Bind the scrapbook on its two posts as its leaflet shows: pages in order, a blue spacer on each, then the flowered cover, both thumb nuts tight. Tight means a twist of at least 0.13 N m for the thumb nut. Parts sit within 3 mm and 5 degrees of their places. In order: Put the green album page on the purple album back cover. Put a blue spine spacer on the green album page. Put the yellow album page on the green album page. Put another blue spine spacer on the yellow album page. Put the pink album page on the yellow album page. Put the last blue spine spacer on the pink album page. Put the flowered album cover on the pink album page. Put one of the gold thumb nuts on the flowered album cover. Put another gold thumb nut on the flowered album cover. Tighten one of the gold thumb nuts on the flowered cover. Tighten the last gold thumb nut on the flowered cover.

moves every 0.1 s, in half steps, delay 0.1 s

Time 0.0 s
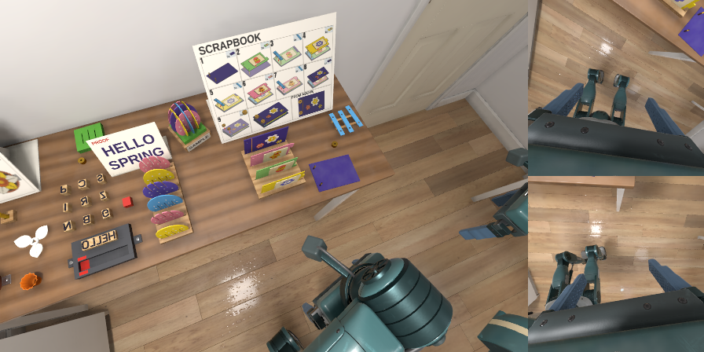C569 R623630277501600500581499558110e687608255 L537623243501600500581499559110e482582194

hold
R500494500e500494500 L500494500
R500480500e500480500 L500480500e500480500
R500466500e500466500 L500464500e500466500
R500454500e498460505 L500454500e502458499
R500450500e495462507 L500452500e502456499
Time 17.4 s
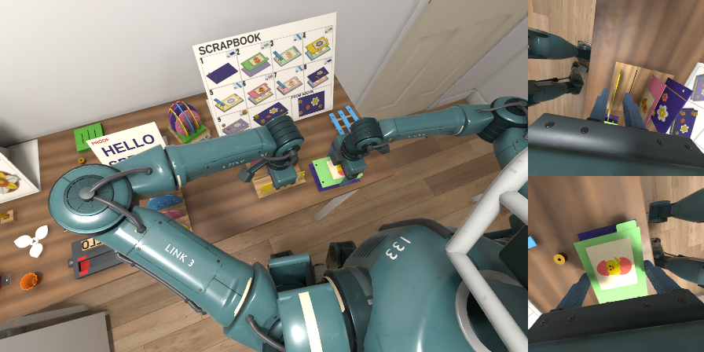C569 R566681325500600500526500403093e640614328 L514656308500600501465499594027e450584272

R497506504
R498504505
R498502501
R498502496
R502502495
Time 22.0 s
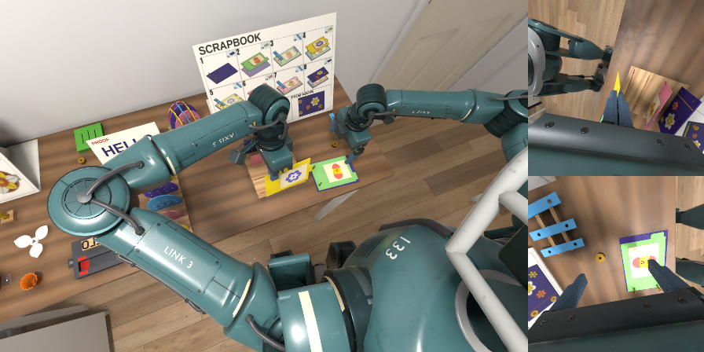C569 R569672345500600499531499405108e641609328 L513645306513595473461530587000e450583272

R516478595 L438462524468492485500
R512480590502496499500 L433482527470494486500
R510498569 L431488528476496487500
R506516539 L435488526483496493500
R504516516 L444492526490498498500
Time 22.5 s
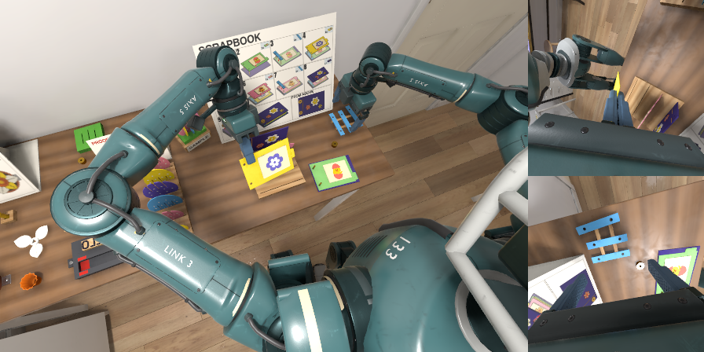C569 R573668369500600499536499407108e636607329 L497635312528582450462558572000e449586272

R500506504 L455498522
L475500513
R500500500
hold
hold
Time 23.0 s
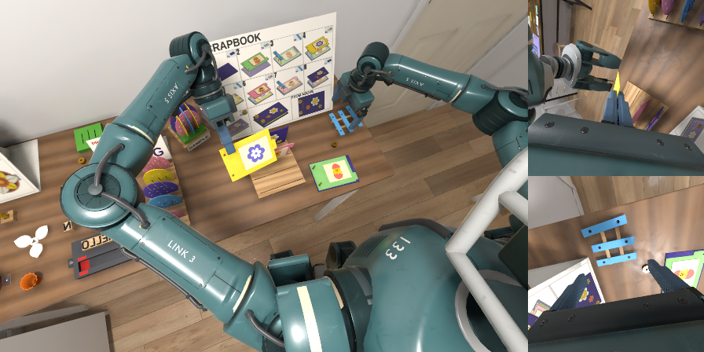C569 R573670371500600499536499407108e635608329 L487634317529579446462561569000e450587274

R498522501
R497544499500502500500
R499550498
R499544498
R501526497
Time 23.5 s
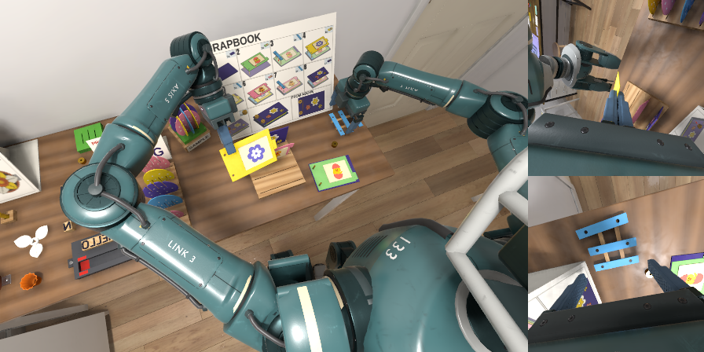C569 R573677371500600499535499406108e634612329 L488634317529579446462561569000e450587274

hold
hold
hold
R500512500500502500495
R500524500
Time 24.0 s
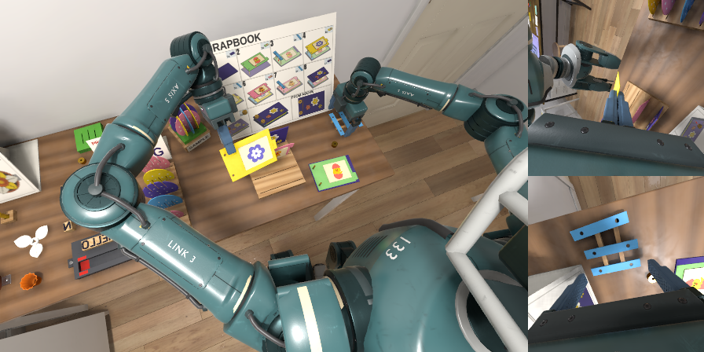C569 R573681371500600499535499406108e634614329 L488634317529579446462561569000e450587274

R500528500
R500524500
R499514498
hold
R500500500
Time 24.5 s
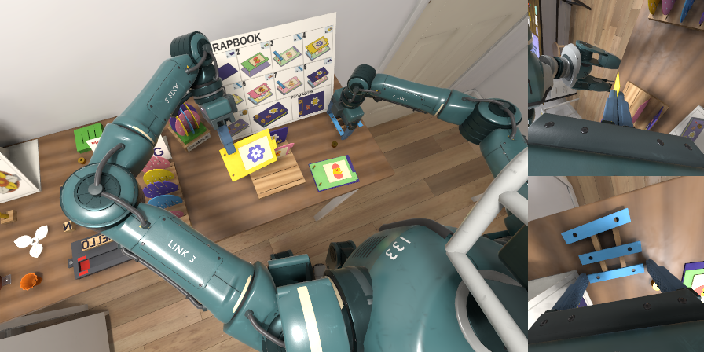C569 R573686370500600499534499406103e633617329 L488634317529579446462561569000e450587274

R501500502500500500477
R500500500
hold
hold
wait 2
R498476496
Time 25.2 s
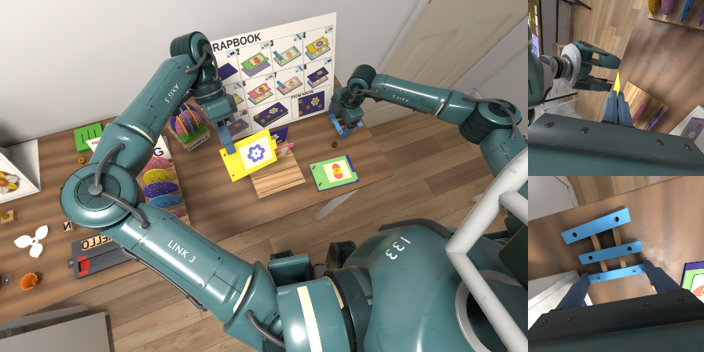C569 R573686370500600499534499406093e633617329 L488634317529579446462561569000e450587274

R496456488500502500500
R487456462 L500500500
R478472433500504500500
R473484415500506500500
R470492408
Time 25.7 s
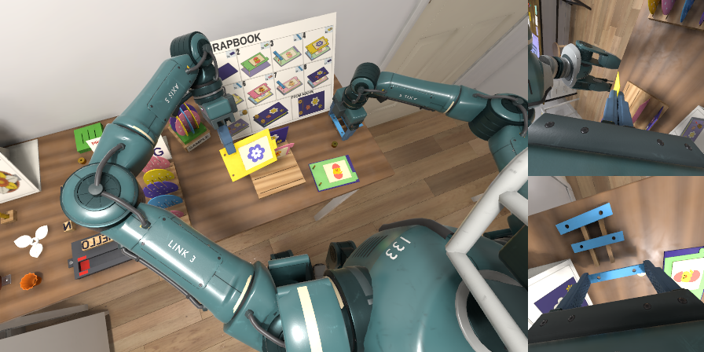C569 R571679364500600500533500406093e637612329 L488634317529579446462561569000e450587274

R468496409498504501500
R465498408498504501500e487496502
R464496411499504498500e481492503
R465492412499504498500
R467494420498504501500
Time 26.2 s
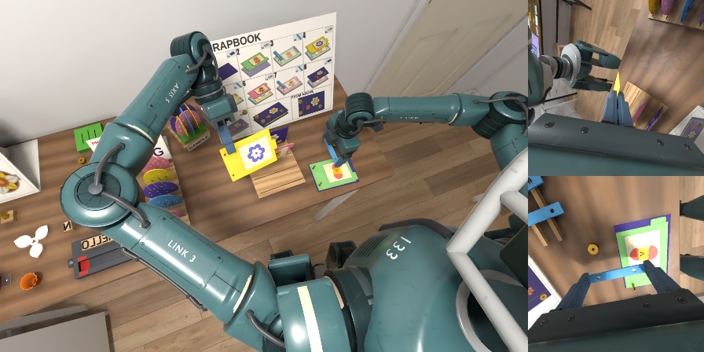C569 R562677339500600500529500404093e635611329 L488634317529579446462561569000e450587274

R468498431
R479512454
R491524478
R496520493
hold
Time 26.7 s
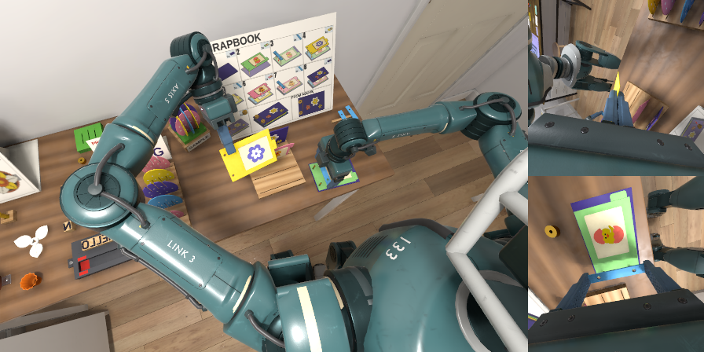C569 R555678322500600499526500404093e629613329 L487634317529579446462561569000e450587274

hold
hold
R493502499500502500500
R486506498500504500500
R484508499500504500500
R487508500
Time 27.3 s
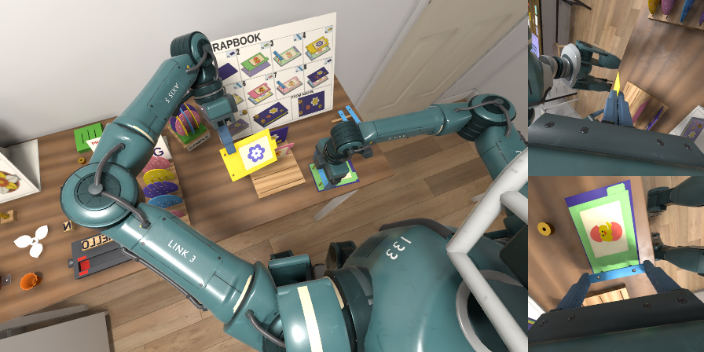C569 R553680321500600499525499403093e627614329 L488634317529579446462561569000e450587274

R493508499500502500500
R497508499
R500510500
R501512502
R501508502
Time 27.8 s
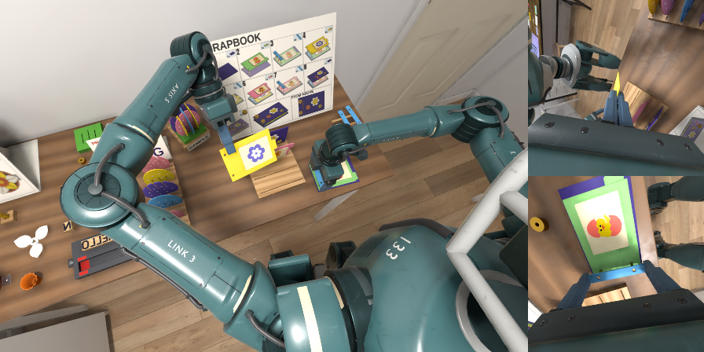C569 R551682321500600499523499403093e625615329 L488634317529579446462561569000e450587274

hold
hold
R500502500500494500500
R498502501500490500500
R500502500500504500500
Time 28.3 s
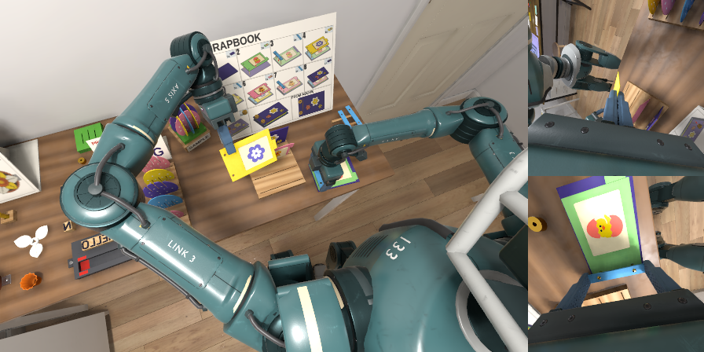C569 R551683322500600499525499403093e625616329 L488634317529579446462561569000e450587274

R501502497500516500500
R502502495500504500500
R502502495500488500500
R500502500500496500500
R499504503500512500500
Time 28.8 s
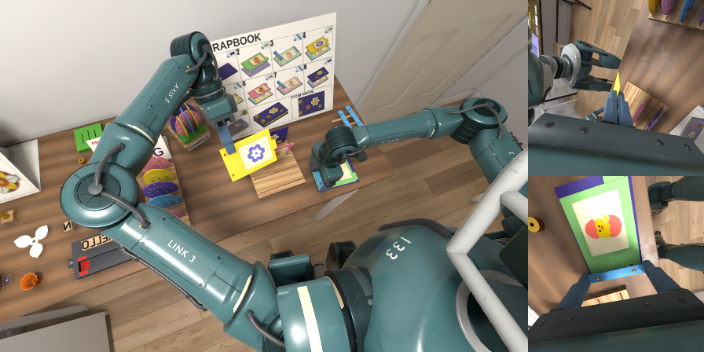C569 R551684321500600499525499403093e625616329 L488634317529579446462561569000e450587274

R500508504500510500500
R499508503500496500500
hold
hold
hold
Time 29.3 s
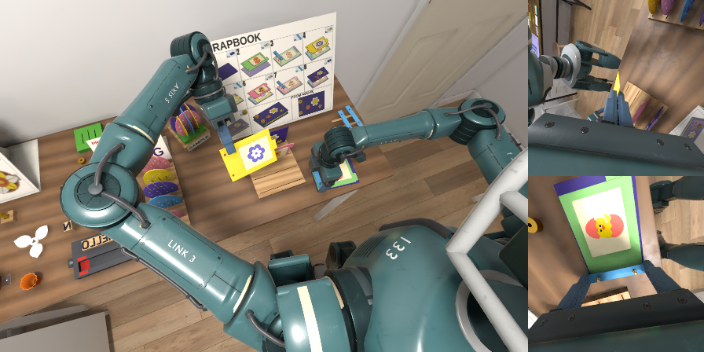C569 R551685321500600499523499403093e625617329 L488634317529579446462561569000e450587274

hold
hold
R499500498
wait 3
R500506500
R500512500500500500514
R500508500500500500513
hold
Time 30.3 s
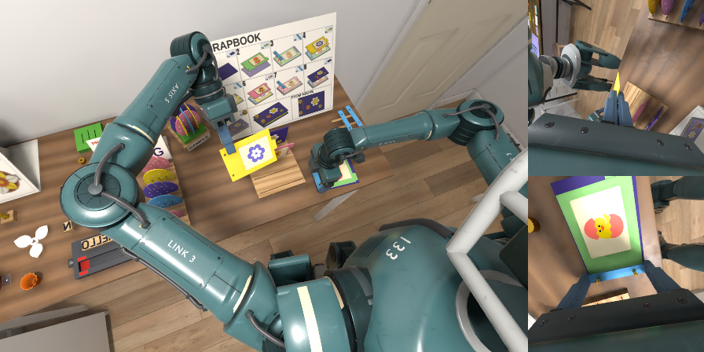C569 R551686321500600499523499403098e625618329 L488634317529579446462561569000e450587274

hold
R500498500
R500486500
R497470499502498499504
R496456500507498501500
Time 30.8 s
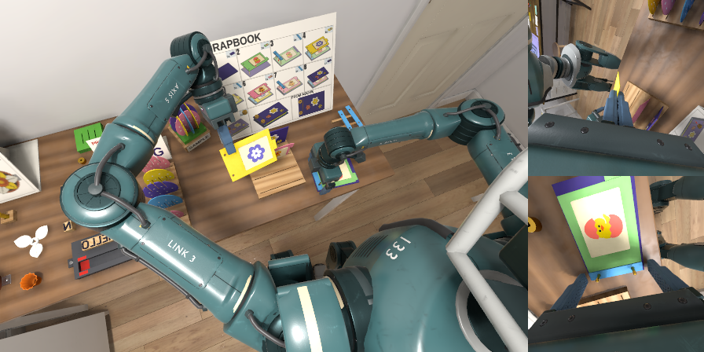C569 R551684321500600499523499403107e625617329 L488634317529579446462561569000e450587274

R492446502515496504500
R490440503523494506500
R489436501529492508500
R487436502531490509500
R487438502532490511500
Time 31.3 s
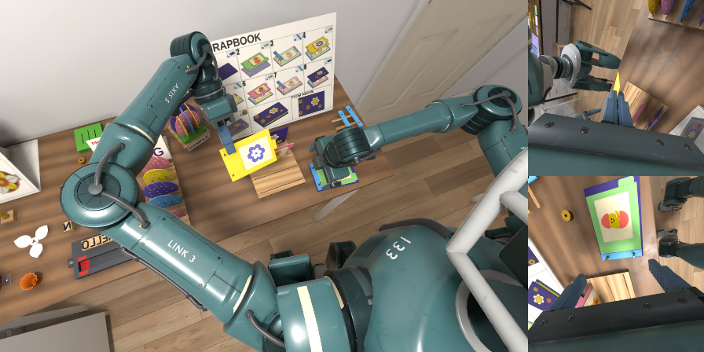C569 R548669321494598519528520406110e624608330 L488634317529579446462561569000e450587274

R485436501532490511500
R484434499530490512500 L505500502
R486434498530490512500 L530498512
R490434498531492513500 L559498524e528486533
R490434498531492513500 L580500534
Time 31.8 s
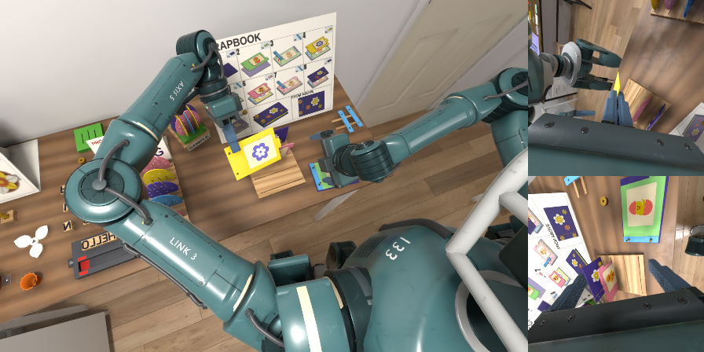C569 R545651321481587546533550420110e623596329 L492633318529579446462561569000e451587276

R490436498531490513500e496456491 L590502538
R486440498530490514500e496458491 L592502537
R483448502530492514500 L588500537
R478470509524492513500 L579502532
R472494516517494507500 L565502523
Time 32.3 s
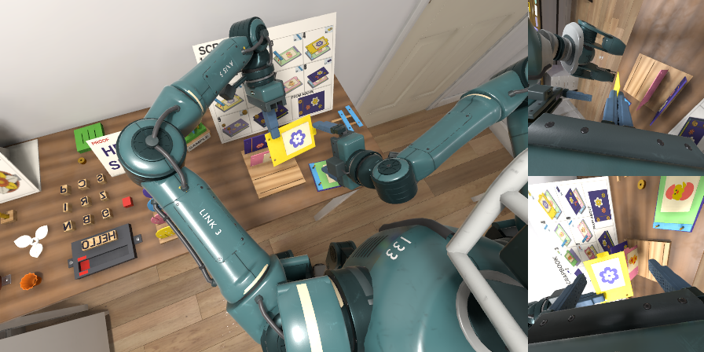C569 R541636321467569565530573439110e621585327 L514634327529579446462561569000e464585290

R472508521509498504500 L538502513
R478512518 L511500504
R487508511
hold
R500500500
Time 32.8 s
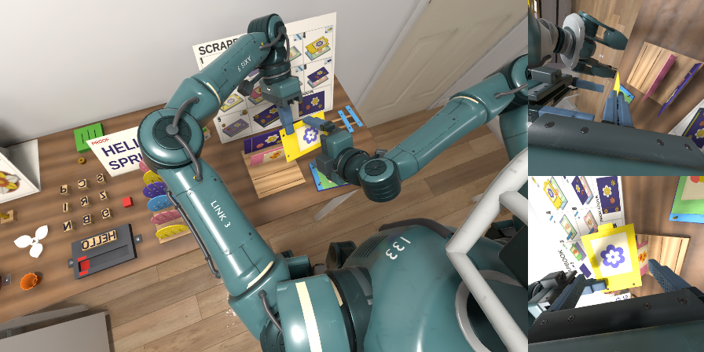C569 R535637325462562569529579445110e618586327 L523634331529579446462561569000e470585295

hold
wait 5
R495508512
R492516524
R490520530
R492520529
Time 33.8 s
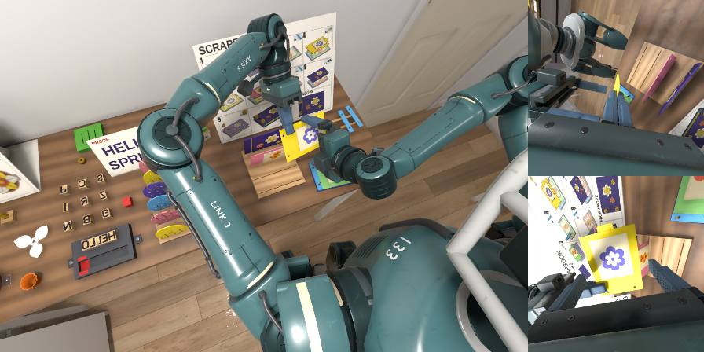C569 R534638328463562569529579445110e618588327 L523634331529579446462561569000e470585295

R497514517
hold
hold
R499498498500500500470
hold
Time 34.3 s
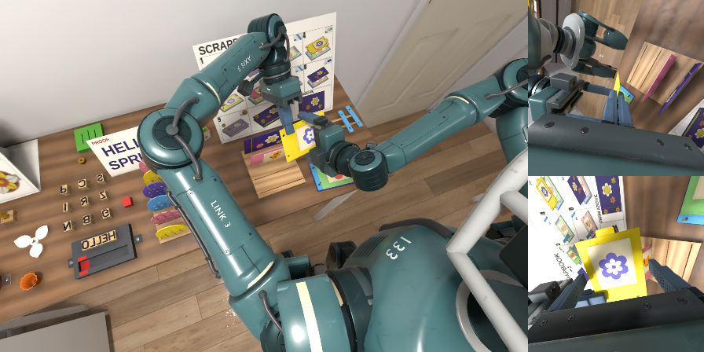C569 R533641332462562569529579445110e619590328 L523634331529579446462561569000e470585295

hold
hold
L500500500500500500526
hold
hold
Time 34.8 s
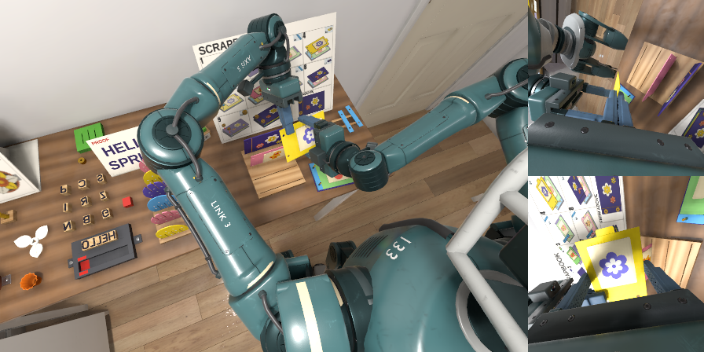C569 R533641332462562569529579445093e619589328 L523634331529579446462561569001e470585295

hold
hold
hold
R503502501497500499500 L498498501502500499500
R520510499489502496500 L495492507506502504500
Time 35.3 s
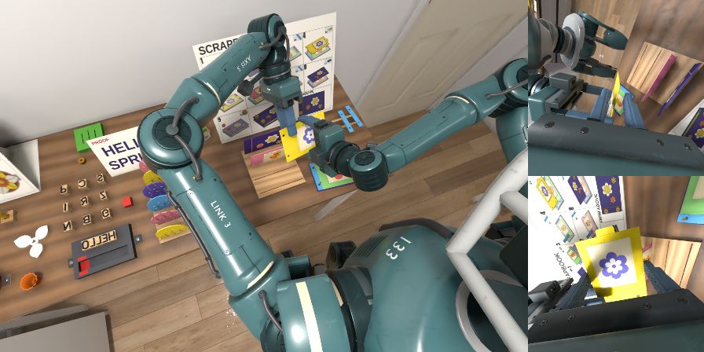C569 R533641332463562569529578445093e619589328 L523634331529579446462561569027e470585295

R539518498480506492500 L487484515513504507500
R554524496472508489500 L478490518521504512500
R560528495470508488500 L468504516530506514500
R564528495467508487500 L464524504531508513500
R566528494466510486500 L465540493530508514500
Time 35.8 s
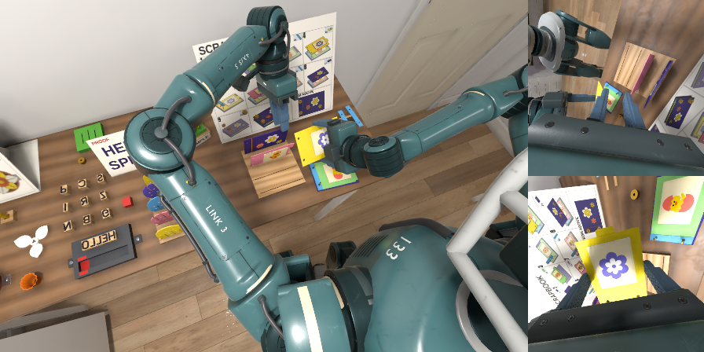C569 R546647331472579555531562428093e628591329 L517633334519590462460543581027e468581292

R564530493467510487500 L468550489530506516500e463494462
R559530493469508487500 L469554491532506515500e465494462
R555534490469508487500 L469554491531508513500
R548542489469510487500 L469550491530508512500
R540554491467510487500 L474546493525506510500
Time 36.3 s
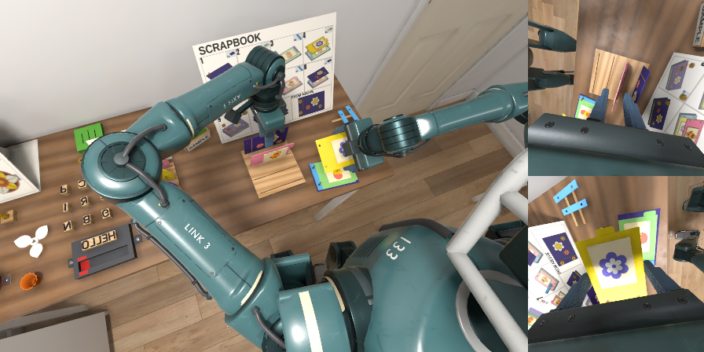C569 R561654329485594532530535411093e642595328 L509646332506599486462515591027e458580282

R531564491467508487500 L481540494519504506500
R519574493469508487500e493536504 L489536496
R505580493474508488500 L495532498503500501500
R500566496483504493500 L497520499
R500546496491502496500
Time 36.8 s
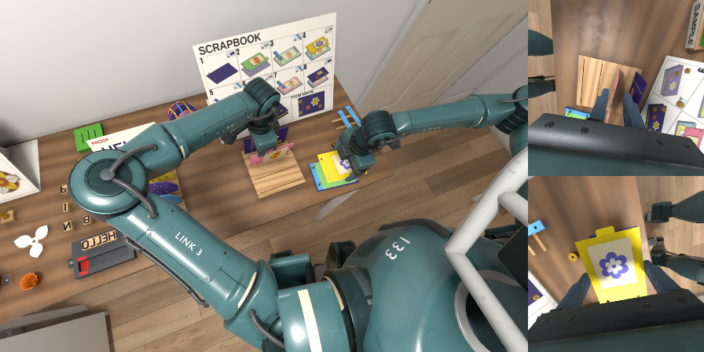C569 R568675326499600502525502403093e643605328 L504657330500600501465499594027e453584277

R503524496
R502508499
hold
hold
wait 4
R493502499
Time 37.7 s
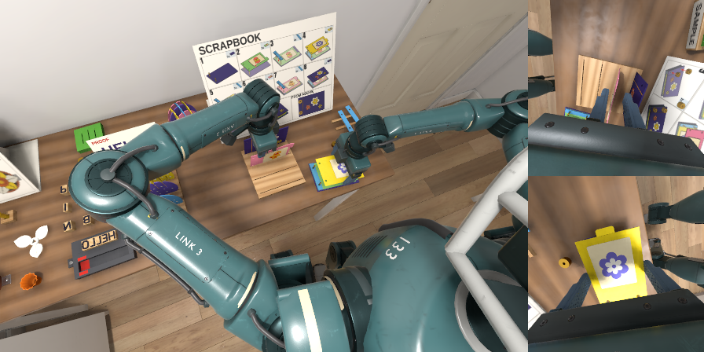C569 R568679326500600500524500403093e642609328 L504657330501600501465499594027e453584277

R486506498500502500500
R483508497
R485508496
R492508497
R497508499
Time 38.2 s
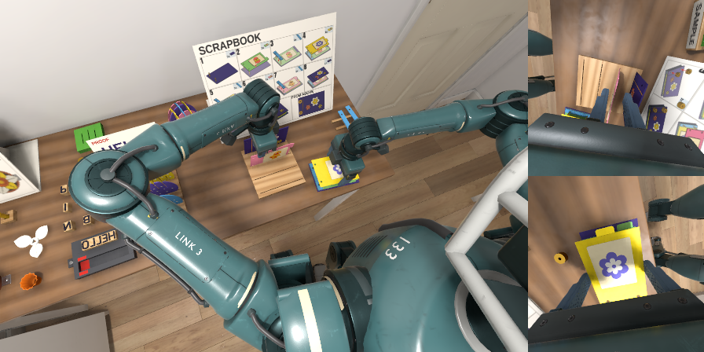C569 R565681325500600500523500403093e638610329 L504657330501600501465499594027e453584277

R500506500
hold
R500502500
R499502498
R500504496
R503504496
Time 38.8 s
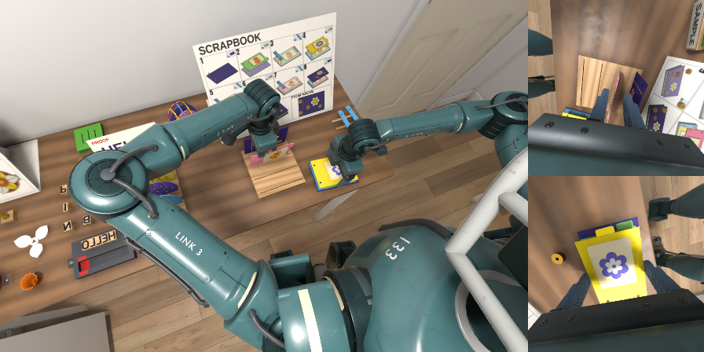C569 R565682325500600500523500403093e638611329 L504657330501600501465499594027e453584277

R504504500
R503500505
R499502507500496500500
R496506506500492500500
R496504497500504500500
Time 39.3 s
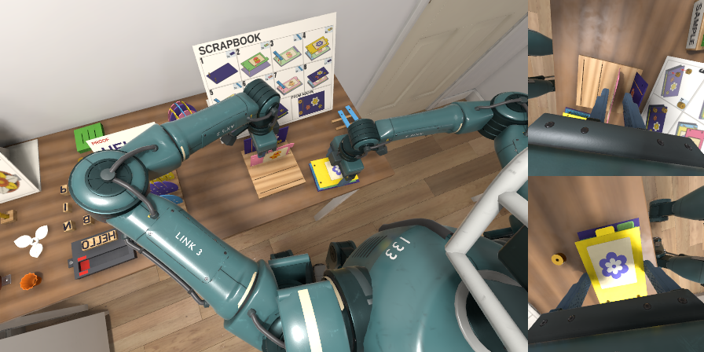C569 R565682325500600500524500403093e638611329 L504657330501600501465499594027e453584277

R501500488500516500500
R502500495500502500500
R500504504500486500500
R499504503500498500500
R500504496500514500500
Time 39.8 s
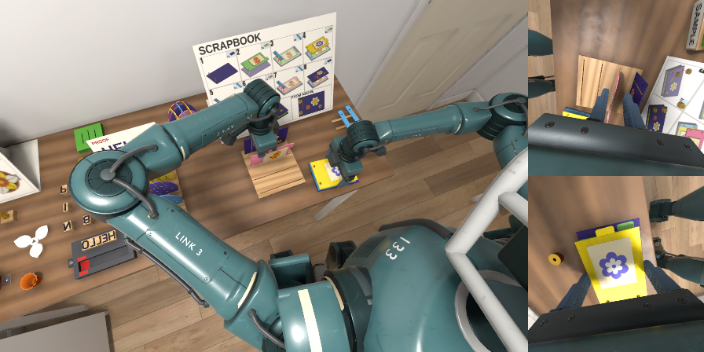C569 R565683325500600499525499403093e638612329 L504657330501600501465499594027e453584277

R501506497500508500500
R499504503500496500500
R500502504500494500500
hold
hold
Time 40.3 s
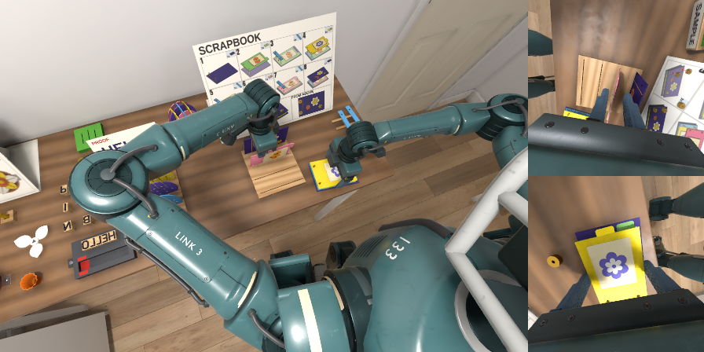C569 R565684325500600499523500403093e638613329 L504657330501600501465499594027e453584277

R500500500
hold
R500506500 L499510498
R500514500 L501528497500498500500
R500514500 L500542496
L500544496e502512508
L501534497e504506509
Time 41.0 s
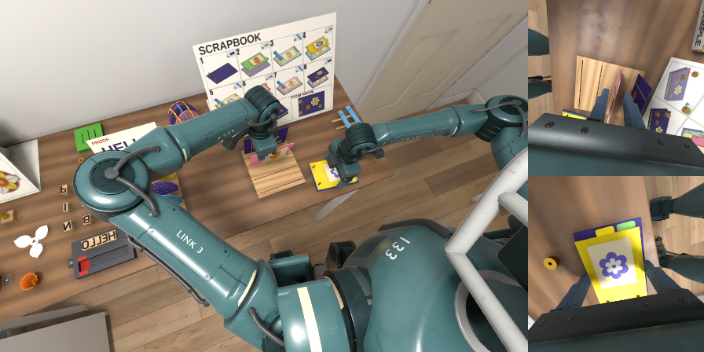C569 R565686325500600499523499403093e638614329 L504662330501600501464499593027e453587278

L500516500
hold
hold
R500504500500500500515 L500500500500500500474
hold
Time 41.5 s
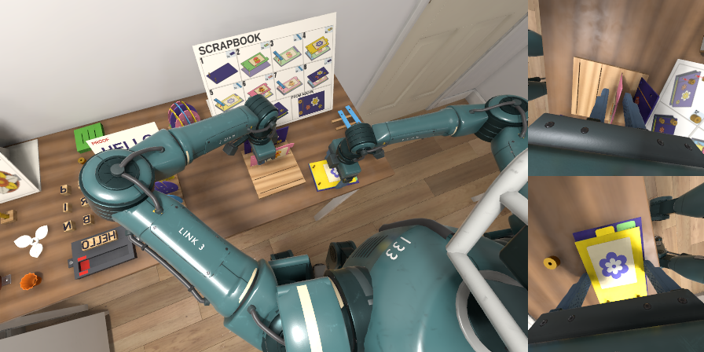C569 R565686325500600499523499403093e638613329 L504667329500600501464499593027e454588279

hold
hold
R500500500
hold
hold
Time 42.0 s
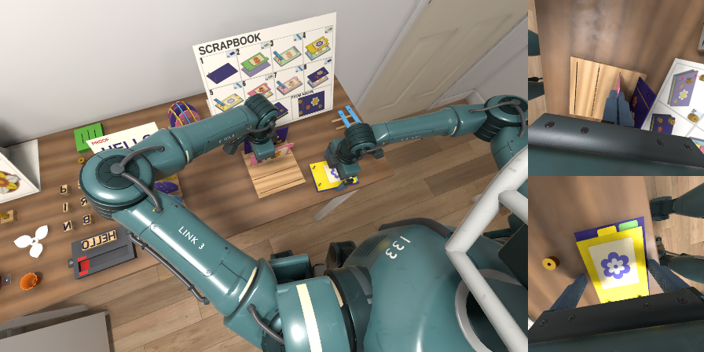C569 R565687325500600499523499403108e638614329 L504667330500600502464498593001e454588279

hold
hold
hold
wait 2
R502472504500498500500 L503484492
R507446514500496500500 L503466492493498499500
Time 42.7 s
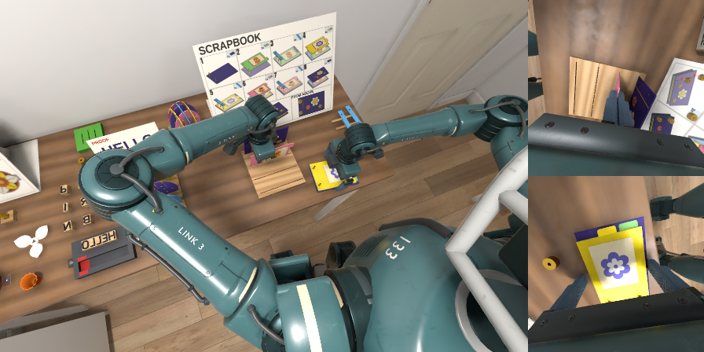C569 R565687325500600499523499403108e638614329 L504667330500600503464497593001e453587279

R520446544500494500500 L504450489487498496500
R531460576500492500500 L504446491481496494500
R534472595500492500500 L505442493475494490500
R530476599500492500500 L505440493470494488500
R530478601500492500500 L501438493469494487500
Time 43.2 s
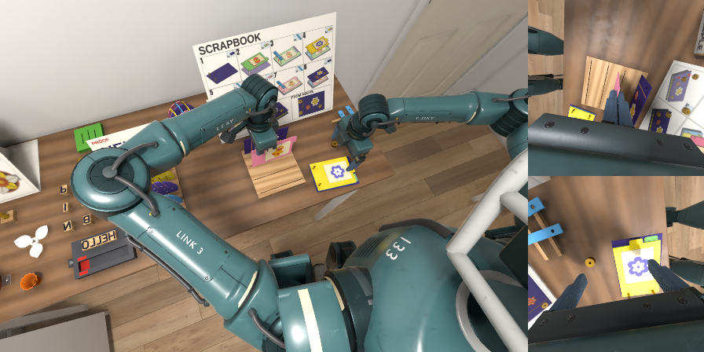C569 R571675340500600499529499404108e644607328 L505655328504599490462510592000e454584278

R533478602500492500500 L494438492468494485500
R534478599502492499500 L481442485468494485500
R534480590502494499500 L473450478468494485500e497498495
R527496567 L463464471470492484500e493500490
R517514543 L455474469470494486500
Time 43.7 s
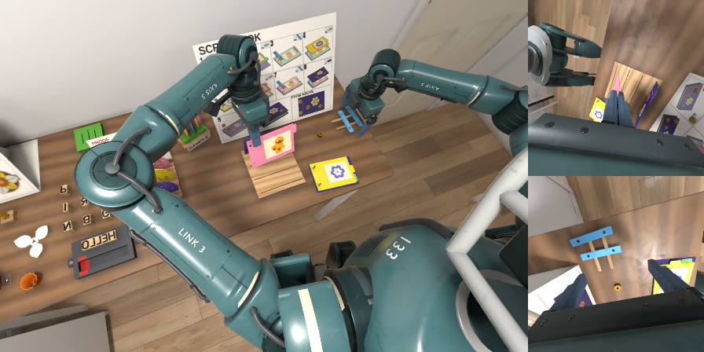C569 R580669367500600499535499406108e643605328 L501638325519591462460542581000e455583280

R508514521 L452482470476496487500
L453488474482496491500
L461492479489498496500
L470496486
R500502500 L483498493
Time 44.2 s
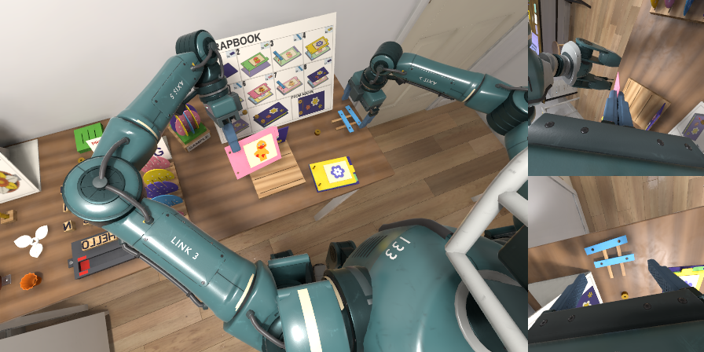C569 R582671373500600499536499407108e642607328 L489633318530579446462561569000e451585275

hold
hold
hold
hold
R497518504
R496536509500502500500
